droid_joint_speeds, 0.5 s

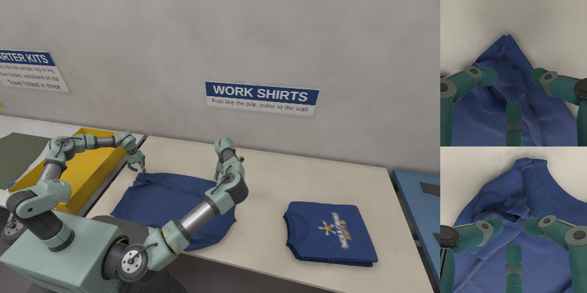R joints 107 42 -119 73 -99 91 -6, 591 -343 134, 2 1 -100, -100 -9 -2, 25, tips 0 -21 146, 18 10 145, -18 10 145. L joints 102 25 -122 75 -96 77 23, 613 187 77, 8 0 -100, 100 0 8, 40, tips 0 28 146, 24 -14 146, -24 -14 146. Torso joints 328. Base. Camera -148 -550 1045, 72 22 -66, 25 -97 -4

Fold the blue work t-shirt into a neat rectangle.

[-0.16, -0.21, 0.02, -0.18, 0.04, -0.09, -0.55, 0.78, 0.000, 0.000, 0.000, 0.000, 0.000, 0.000, 0.001, 0.000, 0.002, -0.08, -0.16, -0.03, -0.42, 0.19, 0.33, -0.45, 0.72, 0.000, 0.000, 0.000, 0.000, 0.000, 0.000, 0.000, 0.000, 0.000, 0.000, 0.000, 0.000, 0.000]
